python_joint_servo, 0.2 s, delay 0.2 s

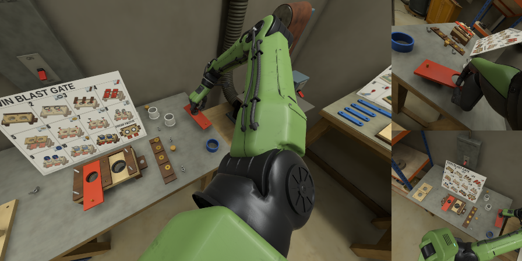R joints -52 119 72 64 56, 435 -453 44, 1 5 -100, 23 97 5, 0, tips 17 36 106, 19 54 108, 7 44 63, -10 43 56. Torso joints 646. Base. Head -49 52. Camera 100 -58 535, 41 -47 -78, -75 -66 0
arm.servo_j([-0.914, 2.078, 1.259, 1.110, 0.973])
arm.gripper.move(0.000)
arm.move_thumb(0.017, 0.036, 0.106)
arm.move_index(0.019, 0.054, 0.108)
arm.move_middle(0.007, 0.044, 0.063)
arm.move_ring(-0.010, 0.043, 0.056)
torso.move(0.646)
base.move(0.000, 0.000, 0.000)
head.move(-0.849, 0.900)

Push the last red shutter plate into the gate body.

arm.servo_j([-0.917, 2.078, 1.260, 1.107, 0.972])
arm.move_thumb(0.019, 0.045, 0.101)
arm.move_index(0.021, 0.046, 0.103)
arm.move_middle(0.007, 0.045, 0.063)
torso.move(0.655)
